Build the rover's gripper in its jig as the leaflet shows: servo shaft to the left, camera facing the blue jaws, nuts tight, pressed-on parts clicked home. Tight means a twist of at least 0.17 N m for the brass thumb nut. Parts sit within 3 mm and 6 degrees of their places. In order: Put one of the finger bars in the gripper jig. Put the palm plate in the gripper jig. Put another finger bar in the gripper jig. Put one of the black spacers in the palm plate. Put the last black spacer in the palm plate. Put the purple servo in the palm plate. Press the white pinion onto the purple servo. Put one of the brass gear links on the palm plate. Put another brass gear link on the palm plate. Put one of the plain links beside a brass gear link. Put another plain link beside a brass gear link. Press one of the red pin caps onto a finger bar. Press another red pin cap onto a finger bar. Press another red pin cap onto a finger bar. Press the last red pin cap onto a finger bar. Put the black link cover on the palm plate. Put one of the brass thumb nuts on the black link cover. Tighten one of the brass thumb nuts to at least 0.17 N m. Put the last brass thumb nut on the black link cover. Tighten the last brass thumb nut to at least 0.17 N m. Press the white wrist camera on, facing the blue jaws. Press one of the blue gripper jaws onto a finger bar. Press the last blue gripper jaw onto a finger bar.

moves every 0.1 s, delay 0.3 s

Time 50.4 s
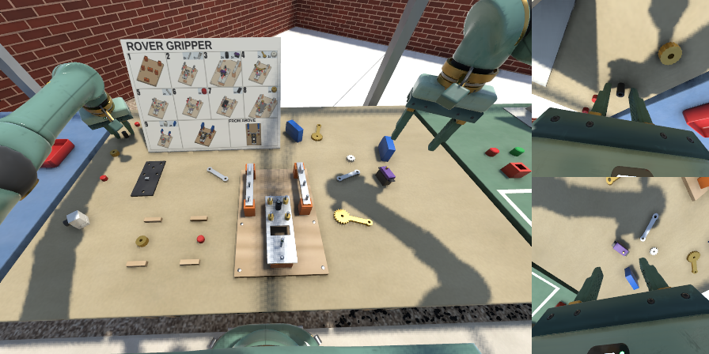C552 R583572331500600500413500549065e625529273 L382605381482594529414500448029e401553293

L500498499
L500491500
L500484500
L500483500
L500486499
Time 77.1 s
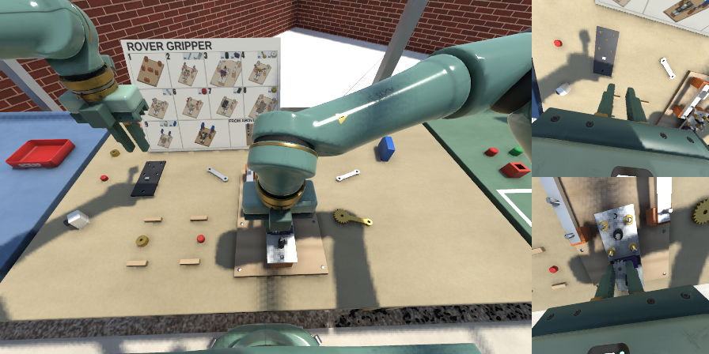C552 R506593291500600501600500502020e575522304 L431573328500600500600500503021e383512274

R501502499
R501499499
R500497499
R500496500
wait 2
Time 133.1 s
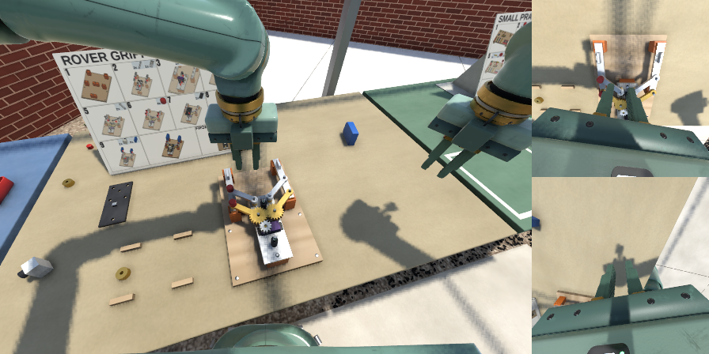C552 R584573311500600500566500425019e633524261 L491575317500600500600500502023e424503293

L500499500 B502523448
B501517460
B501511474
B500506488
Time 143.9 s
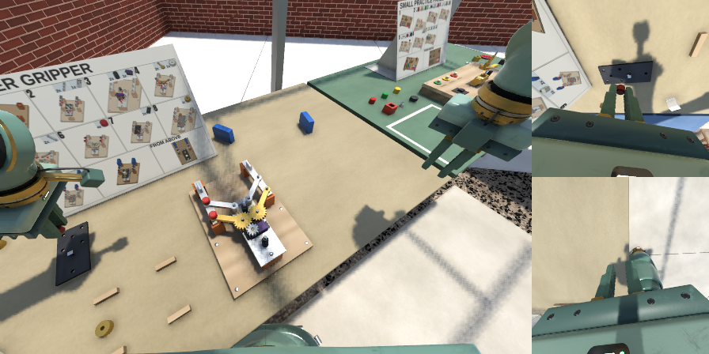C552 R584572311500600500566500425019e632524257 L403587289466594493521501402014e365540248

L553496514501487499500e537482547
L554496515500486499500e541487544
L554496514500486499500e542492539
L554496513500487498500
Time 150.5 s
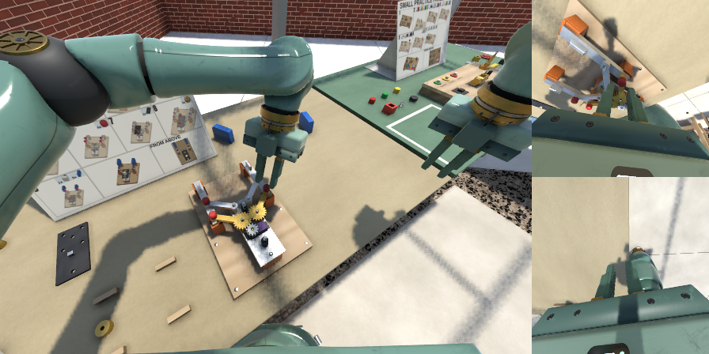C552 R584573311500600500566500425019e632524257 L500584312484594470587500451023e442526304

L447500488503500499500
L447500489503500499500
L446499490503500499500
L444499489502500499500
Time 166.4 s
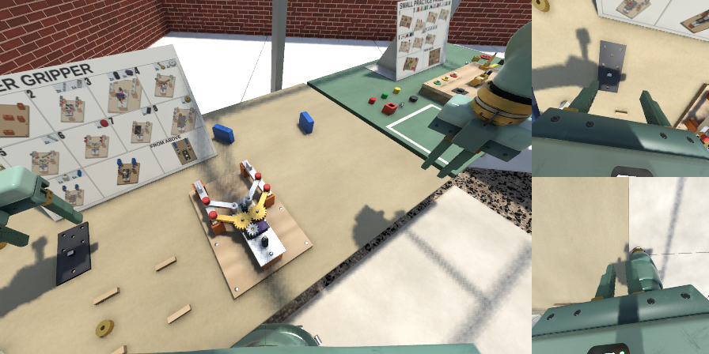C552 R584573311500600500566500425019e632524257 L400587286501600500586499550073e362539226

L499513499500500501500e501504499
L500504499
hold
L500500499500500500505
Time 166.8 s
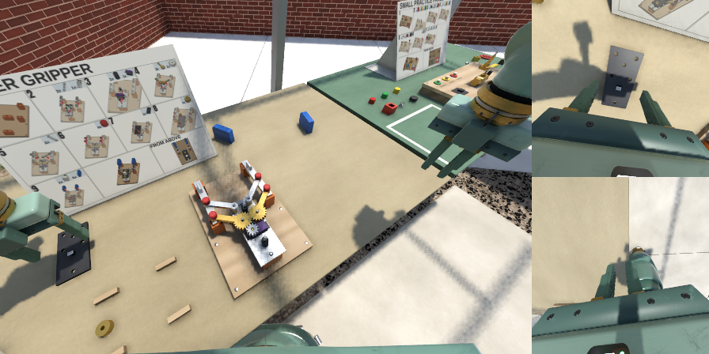C552 R584573311500600500566500425019e632524257 L396600284500600500585500553073e362542220

L500500500500500500505
hold
L500500499500500500497
hold
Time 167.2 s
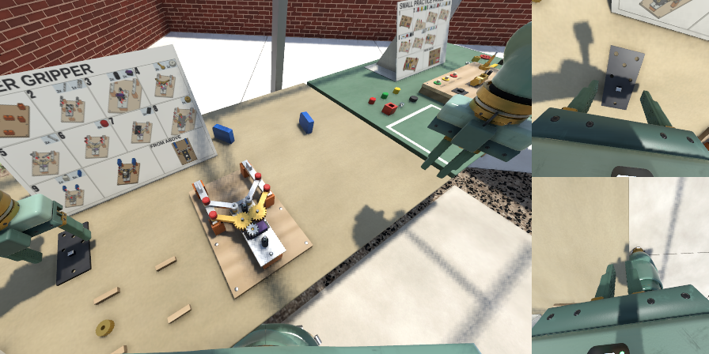C552 R584573311500600500566500425019e632524257 L396600284500600500585500553078e362543220

hold
hold
L498507501
L497515501
L498516501
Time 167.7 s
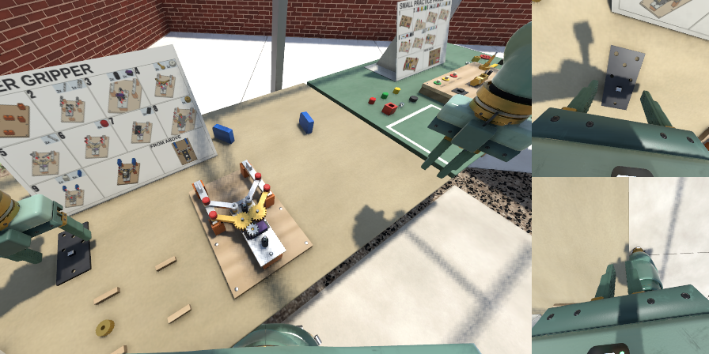C552 R584573311500600500566500425019e632524257 L396601284500600500585500553075e362543220

L499512500
L500506500
hold
hold
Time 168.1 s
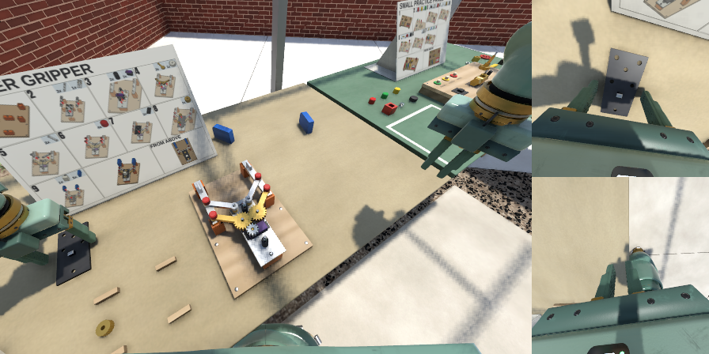C552 R584573311500600500566500425019e632524257 L395606284500600500585500553075e362543221

L500499500500500500469
hold
L500500499
hold
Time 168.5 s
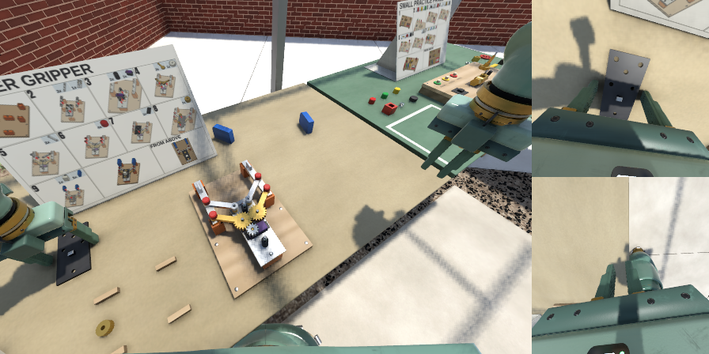C552 R584573311500600500566500425019e632524257 L395607284500600500585500553075e362543221

L500498499
L500491500
L501484501
L501483500
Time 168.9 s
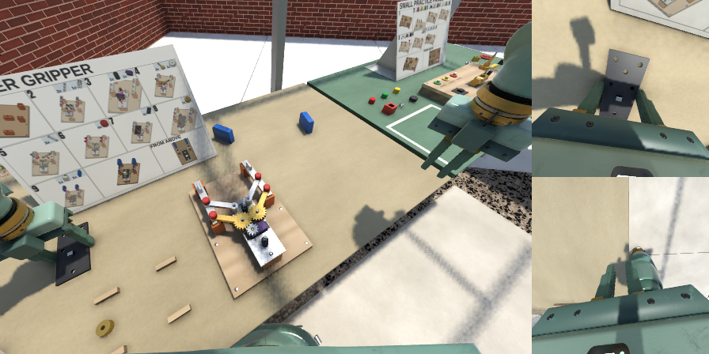C552 R584573311500600500566500425019e632524257 L395607284500600500585500553057e362543221

L500485500
L500492500
L500497500
hold
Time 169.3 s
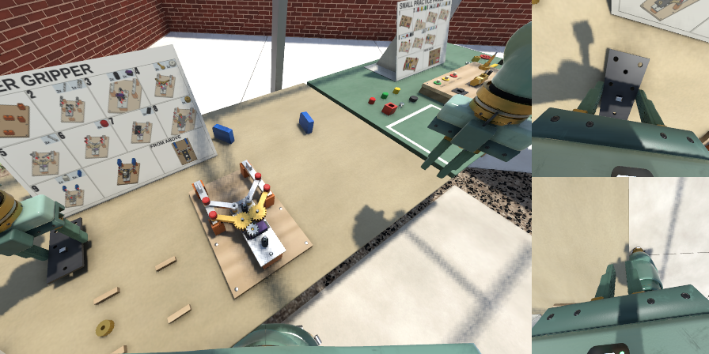C552 R584573311500600500566500425019e632524257 L395601284500600500585500553057e362542220

hold
L502482500
L506464500
L517458501
L528461503
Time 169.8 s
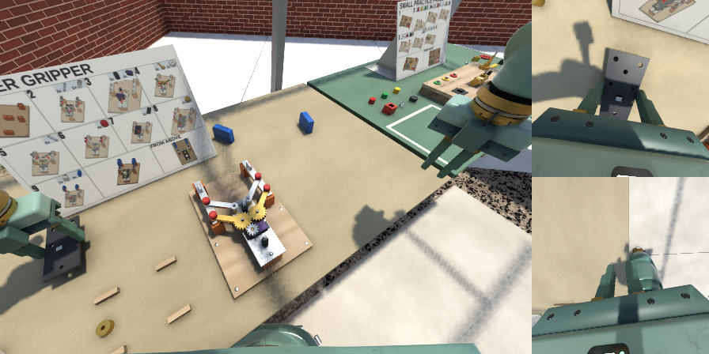C552 R584573311500600500566500425019e632524257 L395600285500600500585500553057e362542221

L541472505
L551484505
Re499500500 L555493505e507479550
L555497505e512477554
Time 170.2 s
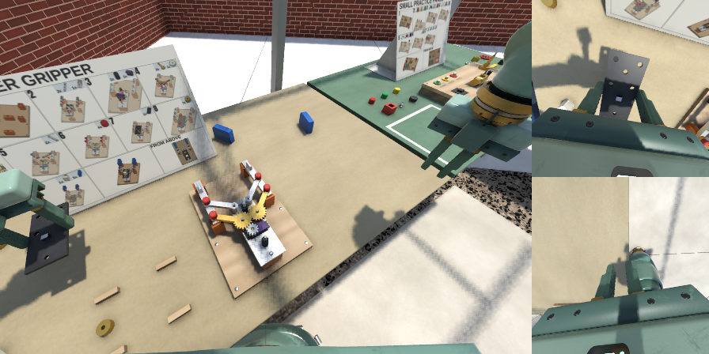C552 R584573311500600500566500425019e632524257 L402584285500600500585500553057e362538226

L554498504e518477555
L555499504e525477555
L555500505
L556500505
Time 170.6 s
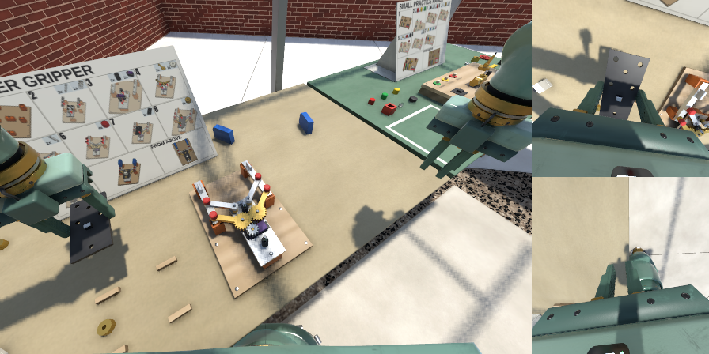C552 R584573311500600500566500425019e632525258 L428580288499600500585501553057e367527255

L556499506500501499500
L557499506
L556499504
L555499503
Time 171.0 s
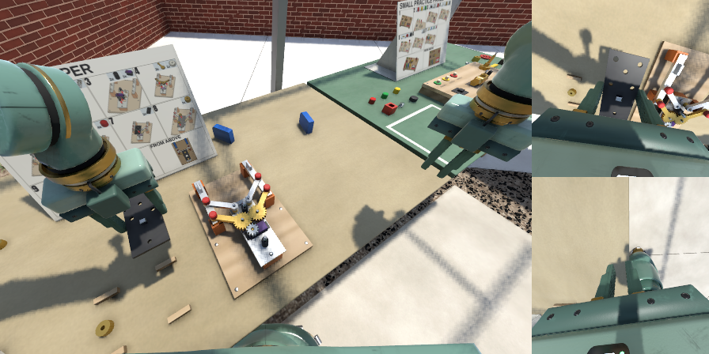C552 R584573311500600500566500425019e632525257 L448580290499600500585501553057e379520273

L554500504e551496529
L552501505
L545503504
L535506503
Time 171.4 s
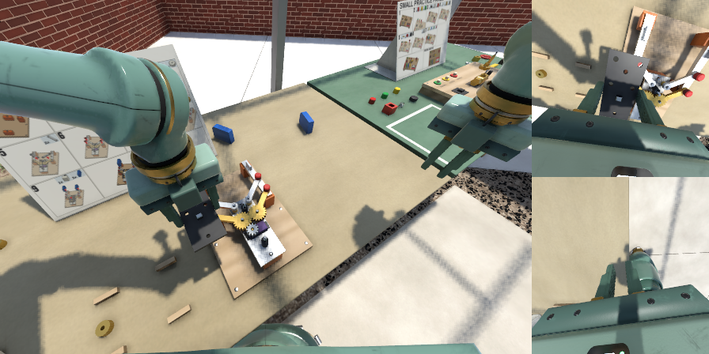C552 R584573311500600500566500425019e632525257 L472579292499600499585502552057e402513291

L521511502501501499500
L507515501
L501511500500500499500
hold
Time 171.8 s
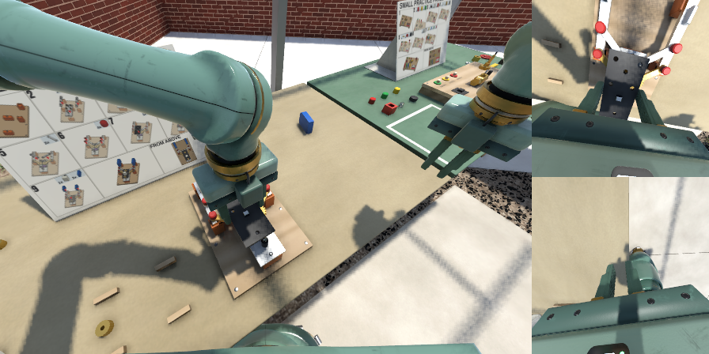C552 R584573311500600500566500425019e632525257 L492581293499600499585501552057e421513299

hold
hold
hold
L499500500
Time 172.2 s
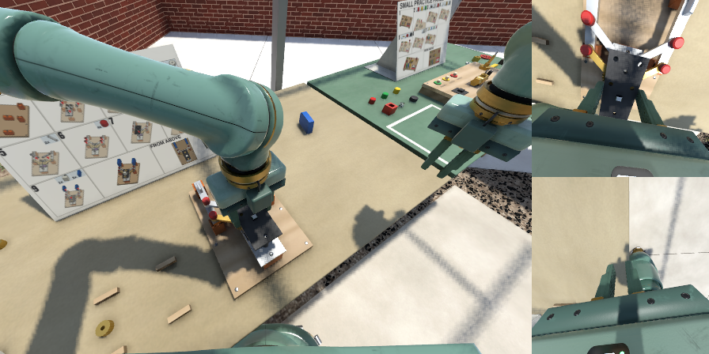C552 R584573311500600500566500425019e632525257 L494586294500600500586500552057e423516300

L499503500
L500508500
L500511500
L500510500
L500506499
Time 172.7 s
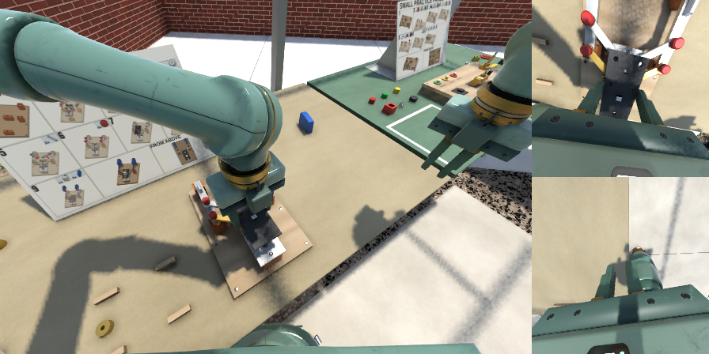C552 R584573311500600500566500425019e632525257 L494586294500600500586500552057e423516300

hold
hold
hold
hold
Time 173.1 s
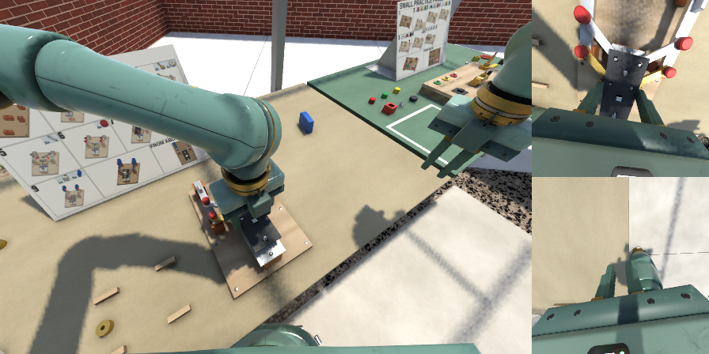C552 R584573311500600500566500425019e632525257 L494590294500600500586500552057e424519301

hold
L499500499
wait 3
L500501500500500500514
L500501500500500500507
hold
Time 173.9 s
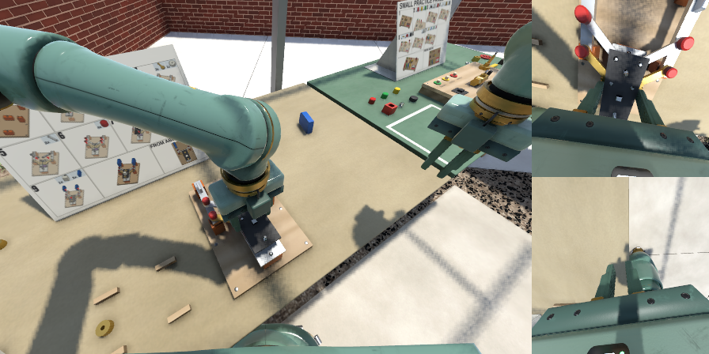C552 R584573311500600500566500425019e632525257 L493590294500600500586500552057e423519301

hold
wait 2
L499485499e496494498
L496472499500500500503
L479475498
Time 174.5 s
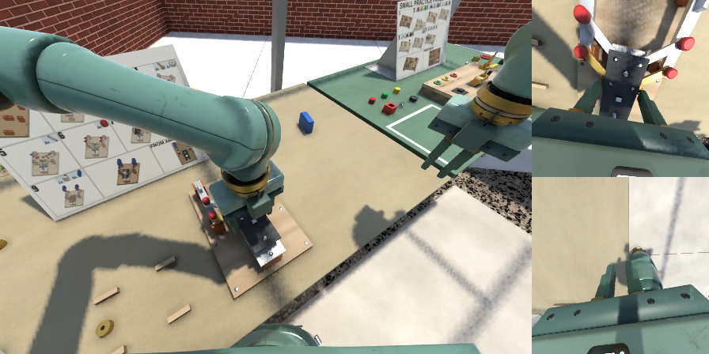C552 R584573311500600500566500425019e632525257 L493591294500600500586500552064e423519301

L461485496500500500497
L451496497
L448503499
L447506497e449515473
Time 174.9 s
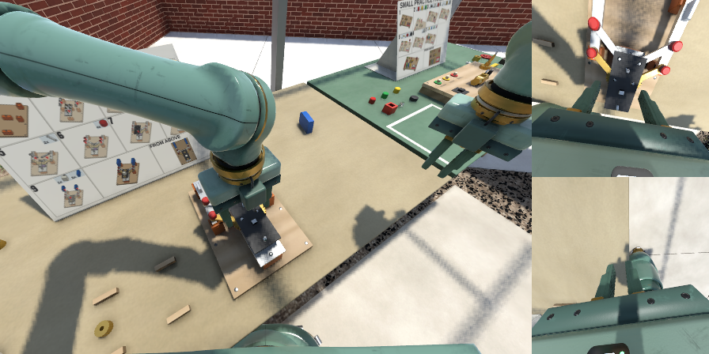C552 R584572311500600500566500425019e632525257 L489582294500600500586500552067e418514298

L447506494500500501495
L446505494
L446506495
L447507496
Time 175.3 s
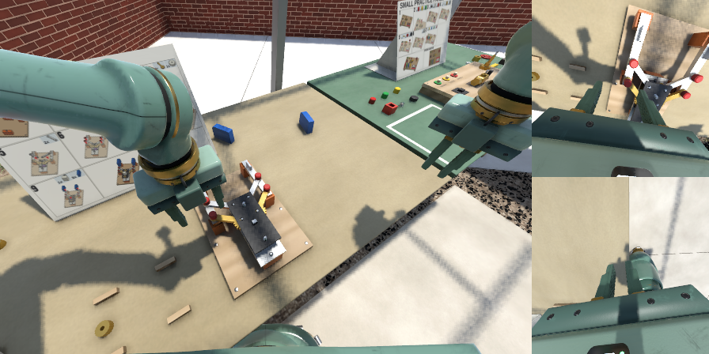C552 R584573311500600500566500425019e632525257 L468582293501600500586499552061e396517288

L447508495500500501496
L446508496
L446507497
L445507497
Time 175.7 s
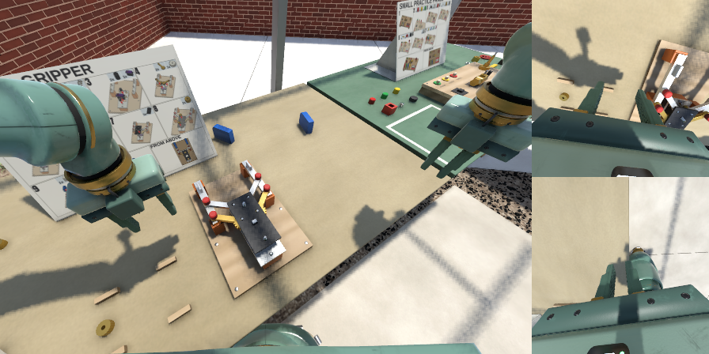C552 R584573311500600500566500425019e632525257 L445585291501600500586499552056e375525269

L445508496499500501496
L444509496
L445508497
L445508497
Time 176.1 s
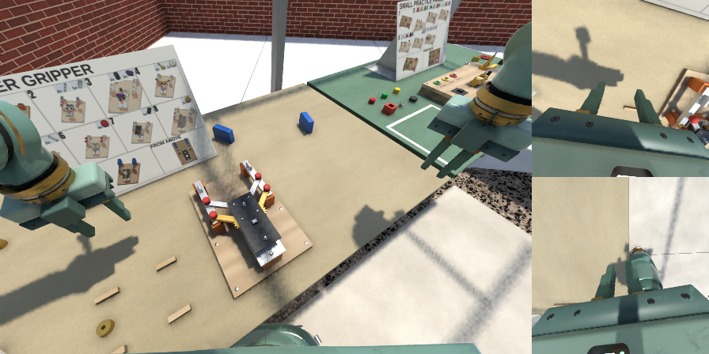C552 R584573311500600500566500425019e633525257 L422588290501600501586499551052e364533245

L444508497500500501496
L445507496e503510473
L446506496e503510479
L446505497e503507485
